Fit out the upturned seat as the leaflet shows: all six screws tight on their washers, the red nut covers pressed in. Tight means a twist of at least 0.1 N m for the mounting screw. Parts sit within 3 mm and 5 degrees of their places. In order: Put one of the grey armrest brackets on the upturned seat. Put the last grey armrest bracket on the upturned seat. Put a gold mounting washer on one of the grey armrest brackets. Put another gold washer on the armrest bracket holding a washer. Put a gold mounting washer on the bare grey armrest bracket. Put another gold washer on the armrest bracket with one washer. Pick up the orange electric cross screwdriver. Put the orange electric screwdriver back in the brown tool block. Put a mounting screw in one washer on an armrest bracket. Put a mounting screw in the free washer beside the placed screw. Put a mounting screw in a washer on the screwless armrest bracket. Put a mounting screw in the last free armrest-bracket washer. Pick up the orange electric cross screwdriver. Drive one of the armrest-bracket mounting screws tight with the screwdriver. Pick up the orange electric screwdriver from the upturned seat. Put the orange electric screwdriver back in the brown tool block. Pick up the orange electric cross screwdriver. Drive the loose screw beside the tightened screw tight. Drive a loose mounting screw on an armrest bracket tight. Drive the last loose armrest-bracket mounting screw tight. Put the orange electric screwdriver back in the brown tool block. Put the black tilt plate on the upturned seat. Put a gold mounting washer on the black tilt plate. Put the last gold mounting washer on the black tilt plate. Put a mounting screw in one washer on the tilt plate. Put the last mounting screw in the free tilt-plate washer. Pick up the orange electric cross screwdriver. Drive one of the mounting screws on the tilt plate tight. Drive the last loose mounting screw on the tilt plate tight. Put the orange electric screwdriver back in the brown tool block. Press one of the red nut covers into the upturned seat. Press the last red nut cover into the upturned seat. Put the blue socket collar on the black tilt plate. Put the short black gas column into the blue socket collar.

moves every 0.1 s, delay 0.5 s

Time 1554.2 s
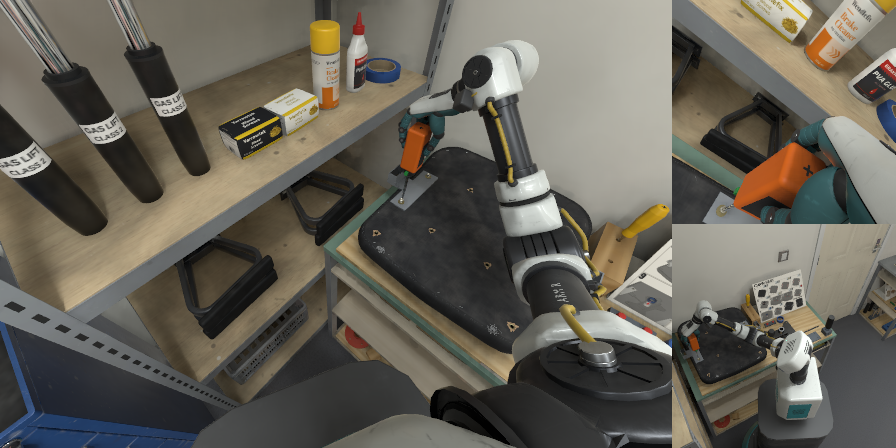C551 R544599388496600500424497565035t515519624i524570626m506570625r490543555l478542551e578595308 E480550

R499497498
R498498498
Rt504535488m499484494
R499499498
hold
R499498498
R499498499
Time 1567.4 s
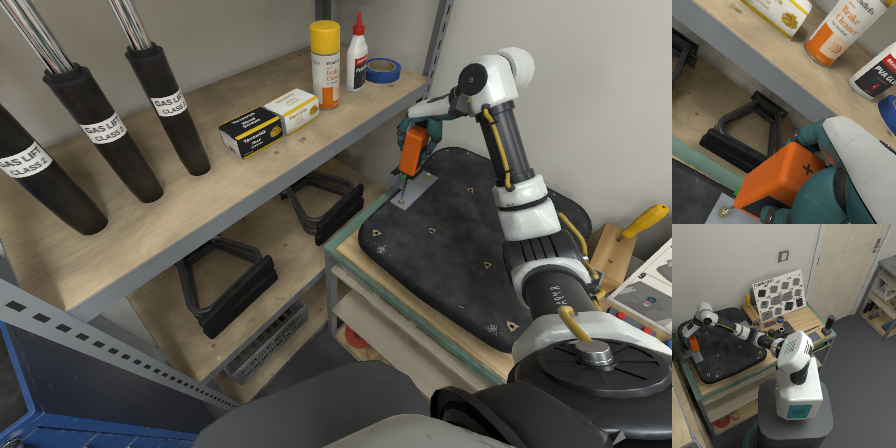C551 R544601388495600499426497567035t515520624i524570625m507571626r490543555l478542551e578596307 E480550

hold
hold
hold
hold
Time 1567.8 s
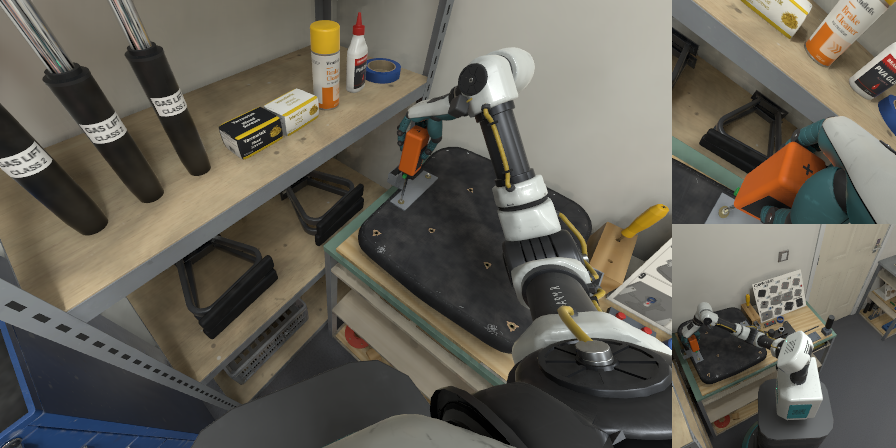C551 R544601388495600499426497567035t515520624i524570625m507571626r490543555l478542551e578596307 E480550

hold
hold
hold
hold
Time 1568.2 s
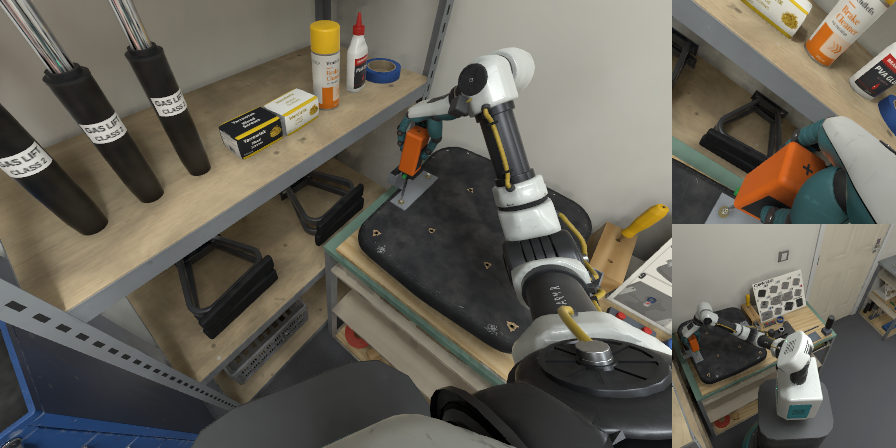C551 R544601388495600499426497567035t515520624i524570625m507571626r490543555l478542551e578596307 E480550

hold
hold
hold
hold
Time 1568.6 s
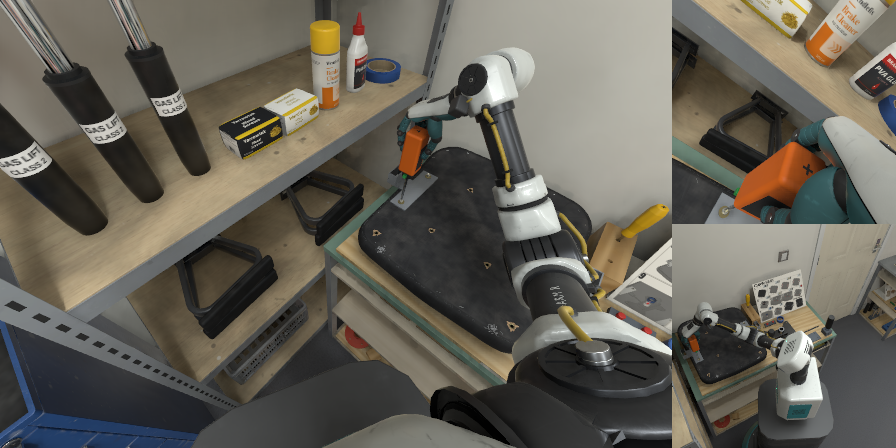C551 R544601388495600499426497567035t515520624i524570625m507571626r490543555l478542551e578596307 E480550

R499499498
hold
R499500499
hold
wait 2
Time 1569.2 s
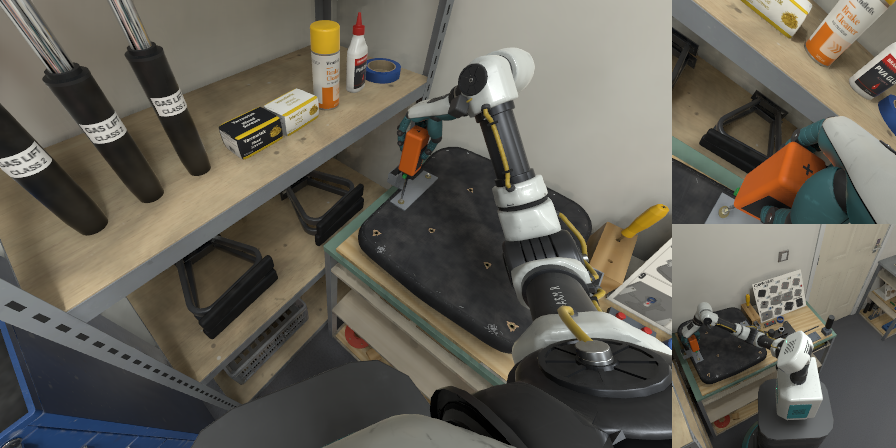C551 R544601388495600499426497567035t515520624i524570625m507571626r490543555l478542551e578596307 E480550

hold
hold
hold
hold
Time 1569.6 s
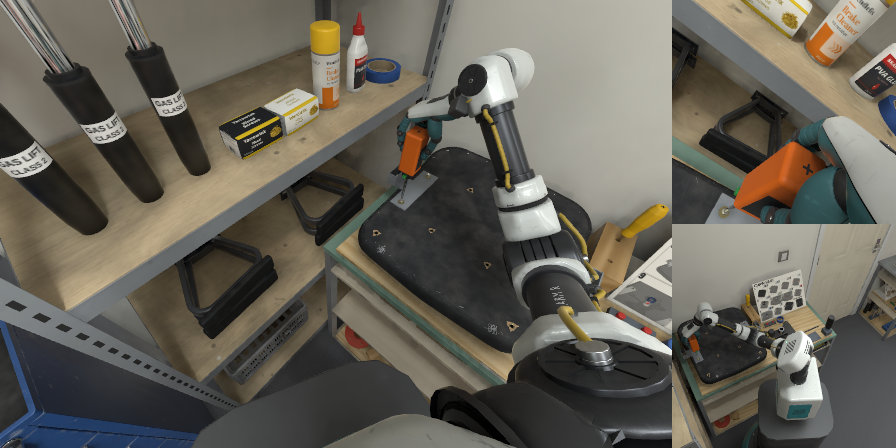C551 R544601388495600500426497567035t515520624i524570625m507571626r490543555l478542551e578596307 E480550

hold
hold
hold
hold
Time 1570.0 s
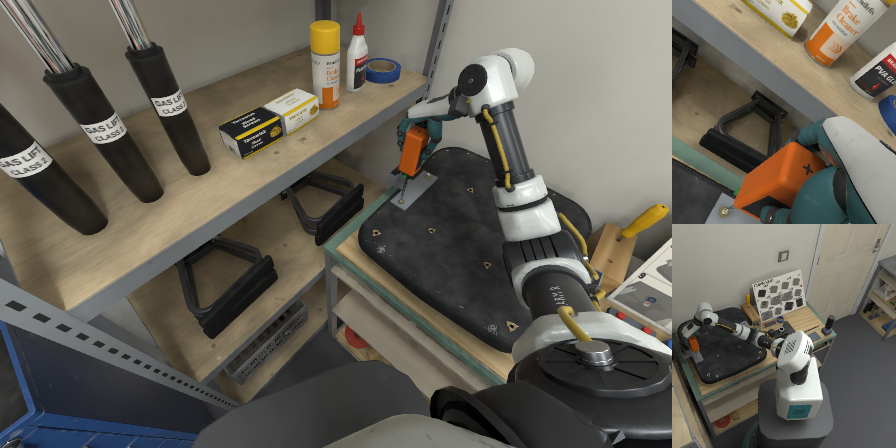C551 R544601388495600500426497567035t515520624i524570625m507571626r490543555l478542551e578596307 E480550

hold
hold
hold
hold
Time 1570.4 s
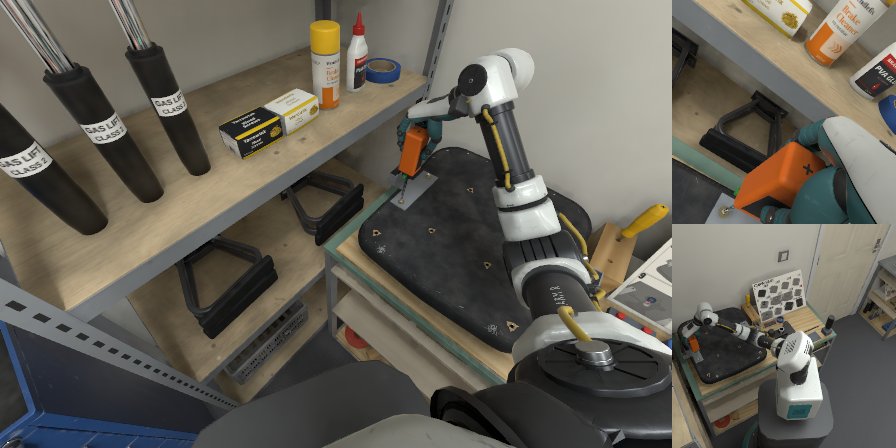C551 R544601388495600500426497567035t515520624i524570625m507571626r490543555l478542551e578596307 E480550

hold
hold
hold
hold
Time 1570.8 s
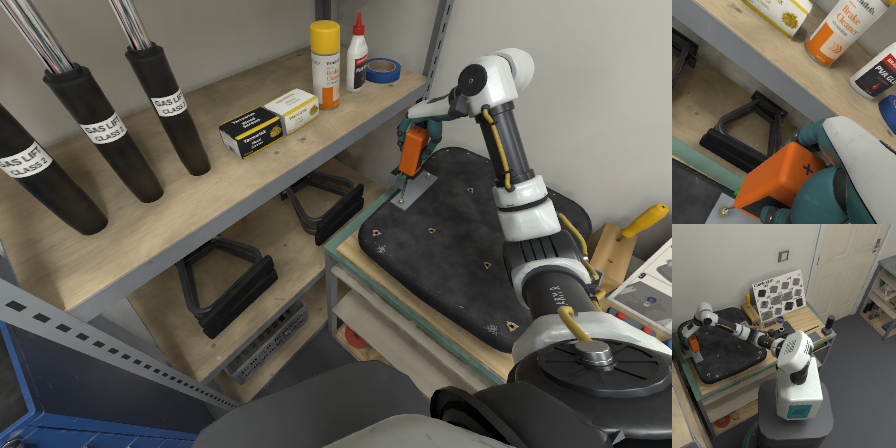C551 R544601388495600500426497567035t515520624i524570625m507571626r490543555l478542551e578596307 E480550

Rt505535488
hold
hold
hold
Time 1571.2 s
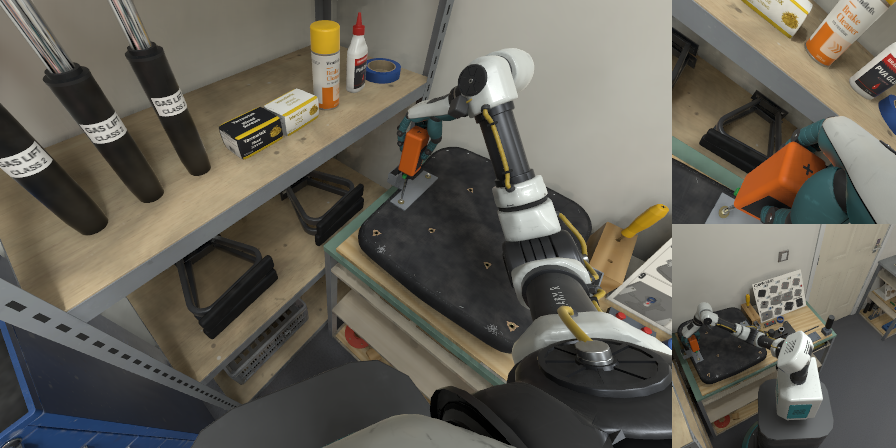C551 R544601388495600500426497567035t515520624i524570625m507571626r490543555l478542551e578596307 E480550

hold
hold
hold
hold
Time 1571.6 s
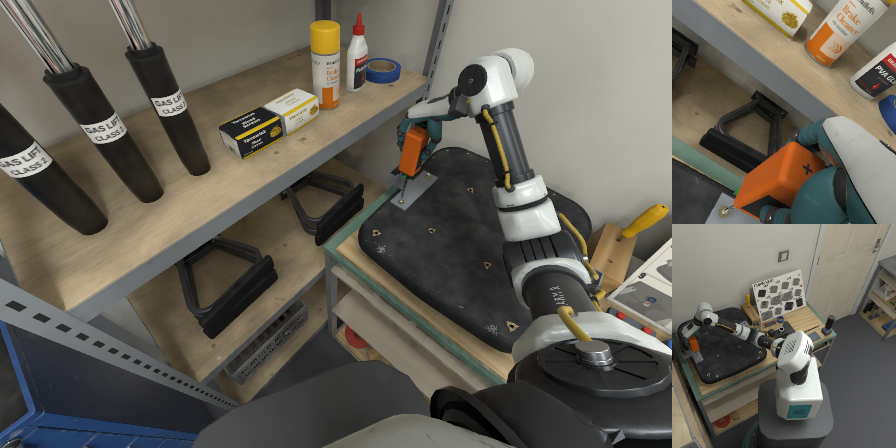C551 R544601388495600500426497567035t516520624i524570625m507570626r490543555l478542551e578596307 E480550

hold
hold
hold
hold
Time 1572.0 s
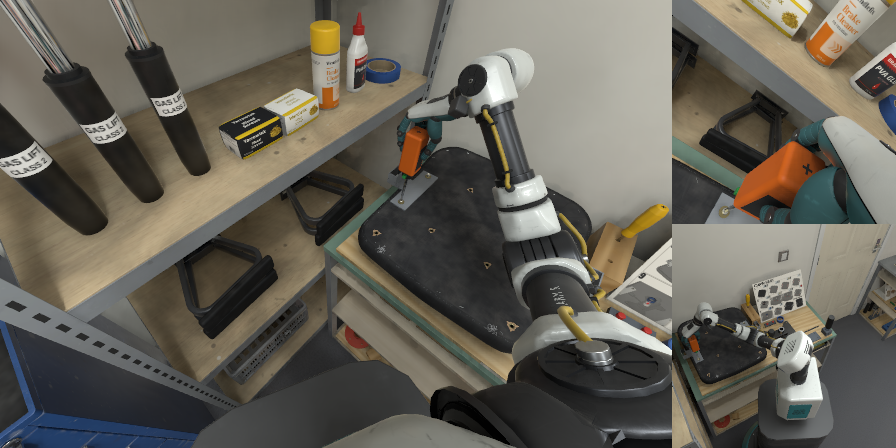C551 R544601388495600500426497567035t516520624i524570625m507570626r490543555l478542551e578596307 E480550

hold
hold
hold
hold
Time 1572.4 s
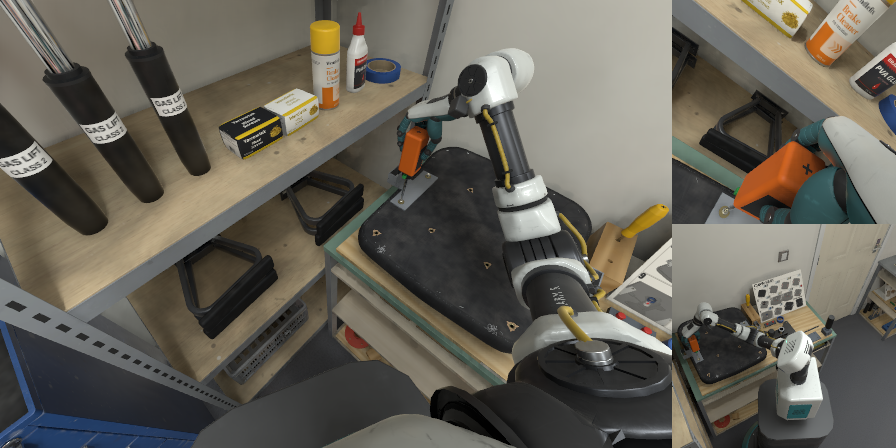C551 R544601388495600500426497567035t516520624i524570625m507570626r490543555l478542551e578596307 E480550

hold
hold
hold
hold
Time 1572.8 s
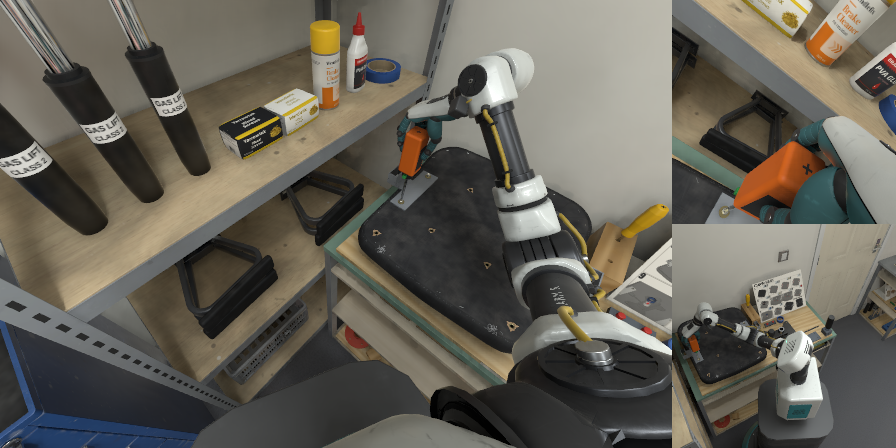C551 R544601388495600500426497567035t516520624i524570625m507570626r490543555l478542551e578596307 E480550

hold
hold
hold
hold
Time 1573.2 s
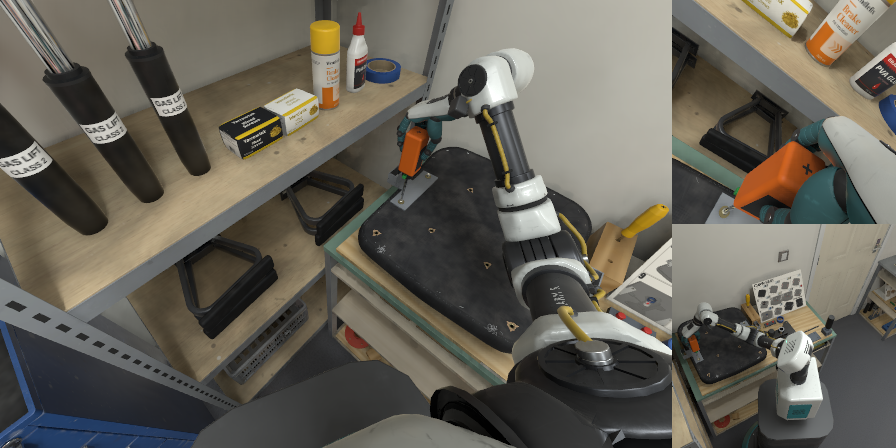C551 R544601388495600499426497567035t516520624i524570625m507570626r490543555l478542551e578596307 E480550

Rt503535489
hold
hold
hold
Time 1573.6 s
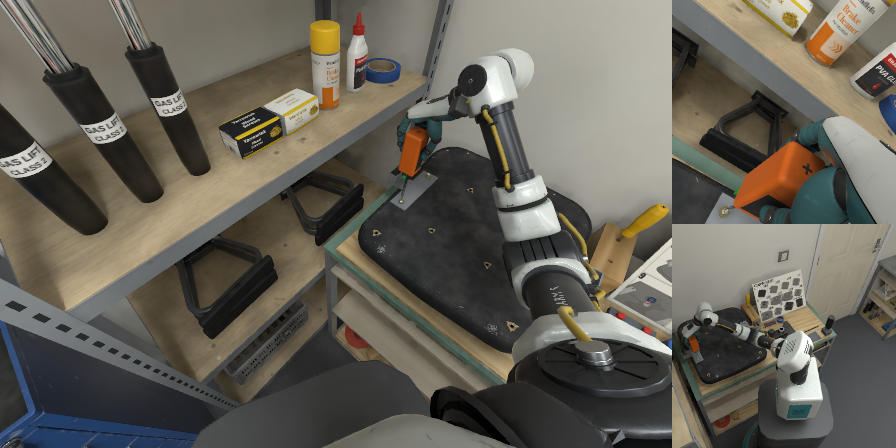C551 R544601388495600499426497567035t516520624i524570625m507570626r490543555l478542551e578596307 E480550

hold
hold
hold
hold
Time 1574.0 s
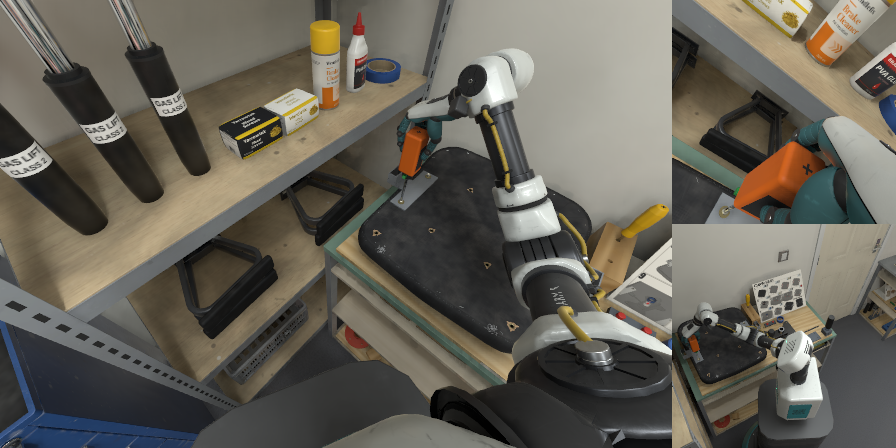C551 R544602388495600499426497567035t515520624i524570625m507570626r490543555l478542551e578596307 E480550

hold
hold
R499499499
hold
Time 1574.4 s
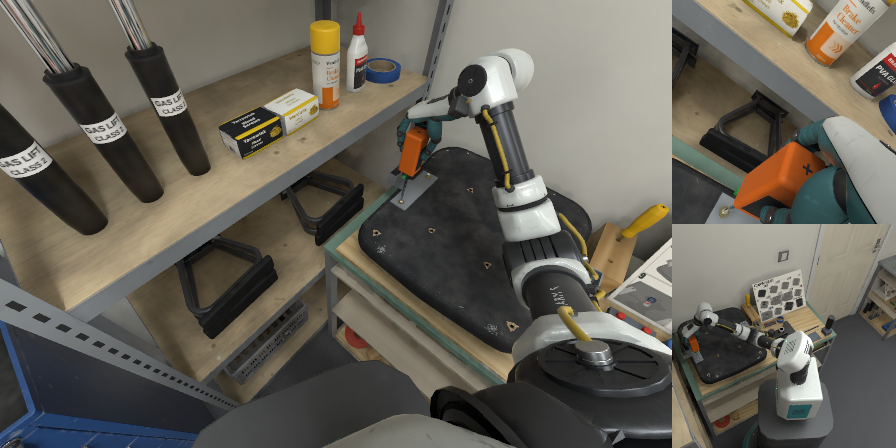C551 R544602388495600499426497567035t515519624i524570625m507570626r490543555l478542551e578596307 E480550

hold
hold
hold
hold
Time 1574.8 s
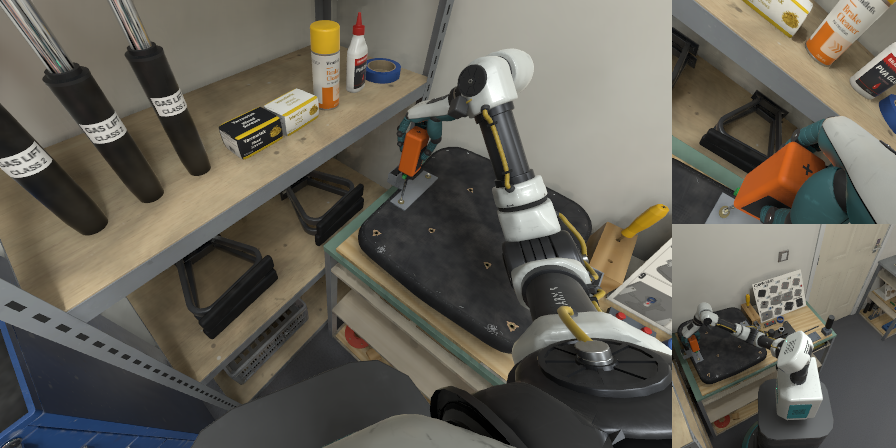C551 R544602388495600499426497567035t515519624i524570625m507570626r490543555l478542551e578596307 E480550

hold
hold
hold
hold
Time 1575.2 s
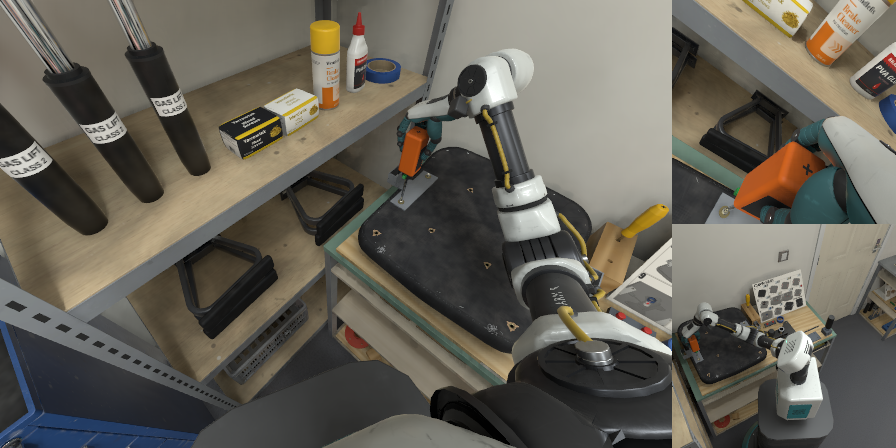C551 R544602388495600499426497567035t515519624i524570625m507570626r490543555l478542551e578596307 E480550

R499499498
hold
R499499499
hold
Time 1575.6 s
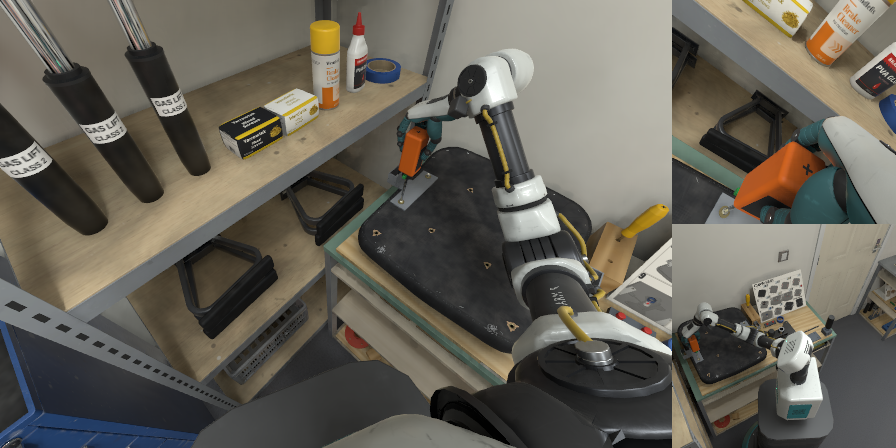C551 R544602388495600499426497567035t515519624i524570625m507570626r490543555l478542551e578596307 E480550

R499499499
hold
hold
hold
